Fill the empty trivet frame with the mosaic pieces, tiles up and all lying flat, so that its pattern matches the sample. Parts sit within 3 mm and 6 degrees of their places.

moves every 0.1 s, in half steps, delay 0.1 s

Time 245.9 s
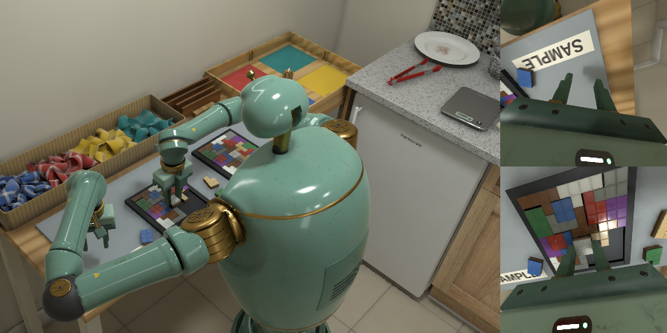C542 R464793536501600498567501574031e515739587 L419784484501600499404501473041e423737411

R500510500500500500497
R500508500
R500506500
R500502497500500500497
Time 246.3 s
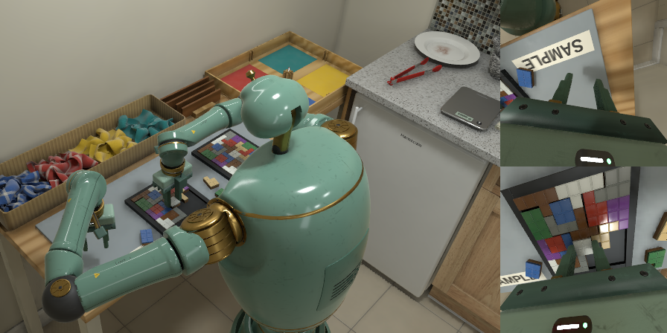C542 R463795537501600498567501574031e516740587 L419784484501600499404501473041e423737411

R500500497
hold
hold
R501500501500500500508
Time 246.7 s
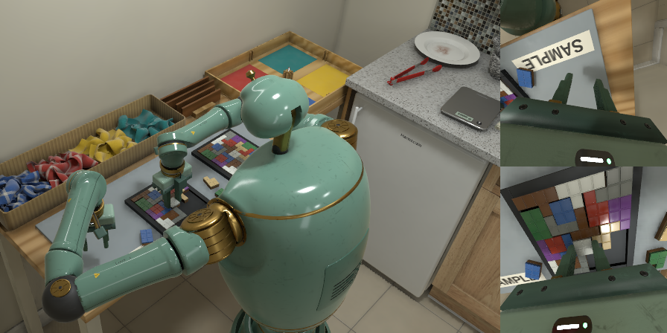C542 R463795536501600498567501574031e515740587 L419784484501600499404501473041e423737411

hold
hold
R501498499
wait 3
R500496500
R500492500
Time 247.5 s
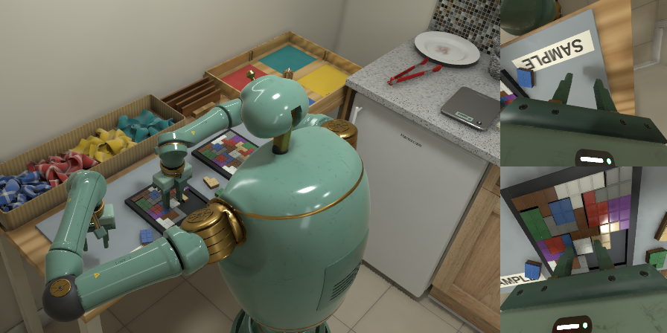C542 R463795536501600498567501574039e516740587 L419784484501600499404501473041e423737411

R500486500
R500484500
R501486499
R503490500
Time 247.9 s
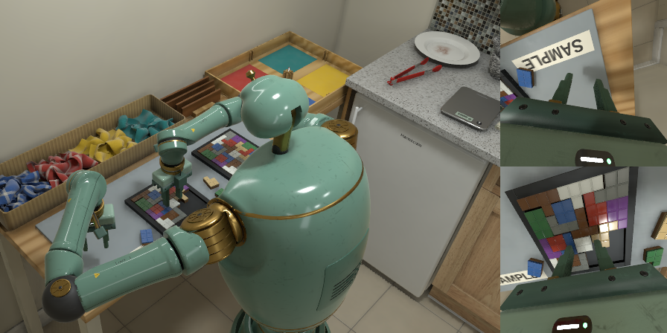C542 R463793537501600498567501574039e515739587 L419784484501600499404501473041e423737411

hold
R500496500
hold
hold
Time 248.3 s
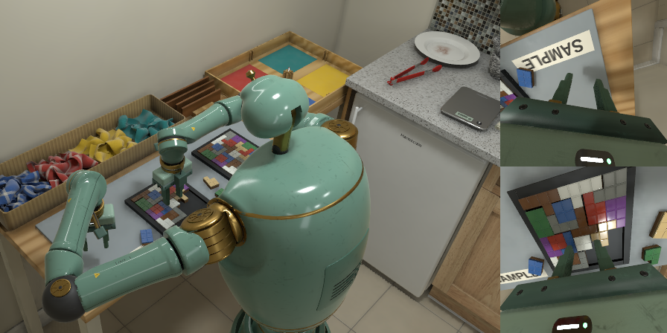C542 R463792536501600498567501574039e515738587 L419784484501600499404501473041e423737411

R501496499 L501498499
R501484499e503476497 L503486497e504496499
R501468499501500501500e506448495 L503468497e507482499
R501452499e509428492 L503452497e507466499
R503444497e509424489 L501444499e506460500
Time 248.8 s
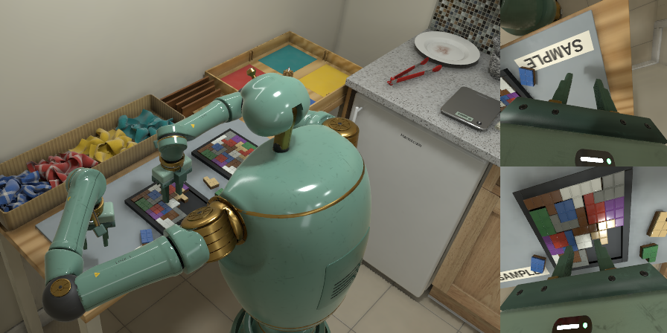C542 R463788536501600498567501574039e516732587 L419781484501600499404501473041e424736411

R500446500e509428489 L500446500e506458500
R500456500e509440489 L501456501e506462500
R501462501e509446489 L501462501e506464500
R501460501e509444489 L500462500e507462499
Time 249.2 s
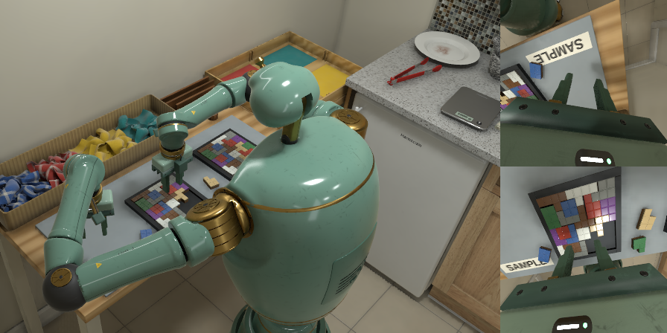C542 R463778536500600499567501574039e518718584 L419770484501600499404501473041e425727412

R501466501e508446488 L500468500e507464499
Re505460490 L500482500e506476500
R500498500499500499500
hold
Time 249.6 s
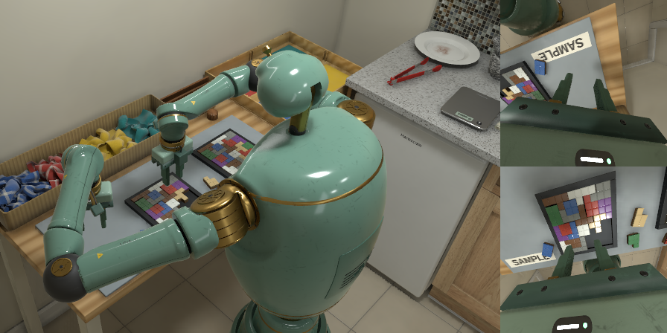C542 R463772536500600499567501574039e519707582 L419764484501600499404501473041e426720412

hold
hold
R515500505501500501517
R529506514500502500500
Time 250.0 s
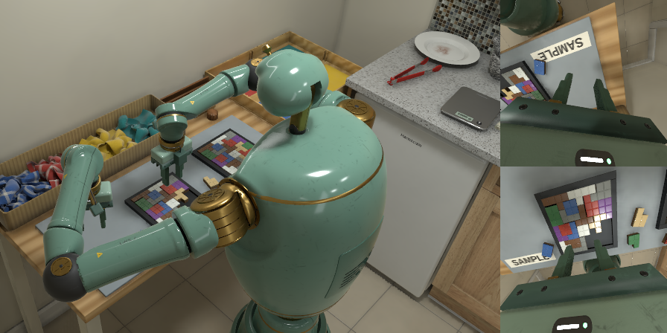C542 R463772536501600498567501574039e520707583 L419764484501600499404501473041e426720412

R547512522500504500500
R561516526500506500500
R572520532500506500500
R579524537500506500500
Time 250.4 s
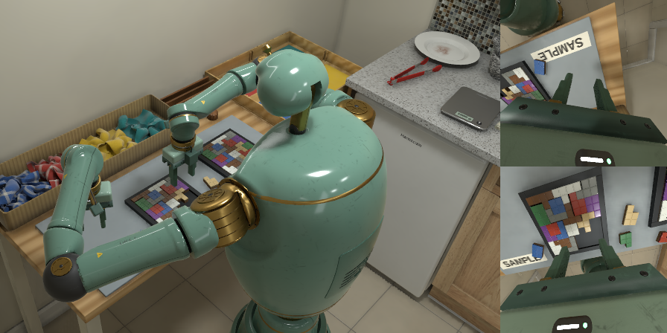C542 R472774540500600498569501572056e525708589 L419764484501600499404501473041e426720412

R581526540500506500500
R581526540499506499500
R584524540500506497500
R586522539500506497500
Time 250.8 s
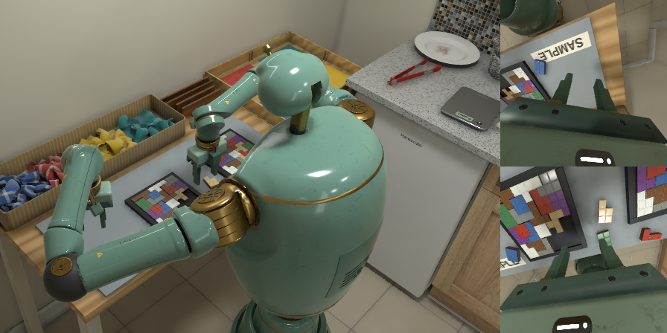C542 R490780550500600498573502569056e544712601 L419764484501600499404501473041e426720412

R584522537501506499500
R583524539500506500500
R581522540500506500500
R580518541500506500500
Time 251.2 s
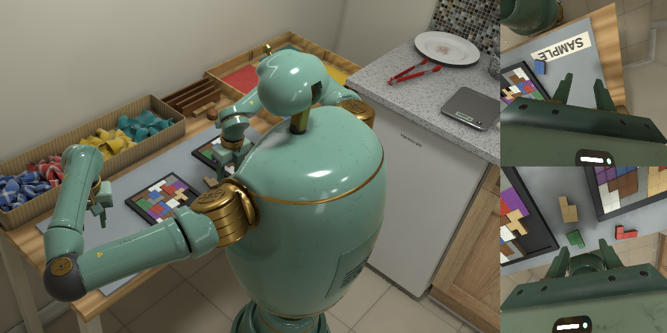C542 R508785558500600498575502566056e562714608 L419764484501600499404501473041e426720412

R576514540500506497500
R570516534500506497500
R554520524
R537522515500504500500
